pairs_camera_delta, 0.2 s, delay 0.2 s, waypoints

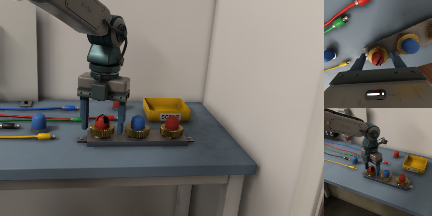R -141 43 877, -9 94 32, 99 13 -10, 74. Camera 375, 9 -94 -33

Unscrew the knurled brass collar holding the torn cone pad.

position x=+0 y=+0 z=+0 rotation rx=-0.3 ry=+3.3 rz=+1.1 grip=-40
